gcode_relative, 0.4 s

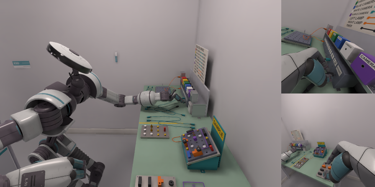R 397 -534 407, -6 70 -71, 97 21 13, 13, tips 22 34 153, 23 81 155, 8 54 93. L 822 657 53, 80 11 -59, 14 -99 0, 0, tips 23 -44 152, 24 -74 154, 9 -55 80. Base. Camera 653 -847 786, -15 91 -40, 99 14 -4

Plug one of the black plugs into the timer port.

T1 G91 G1 X0.0 Y0.0 Z0.0 A0.0 B0.0 C0.0 S13.1
T2 G91 G1 X4.9 Y-0.9 Z-1.0
T2 M100 (middle) 0.0 -1.0 -1.1
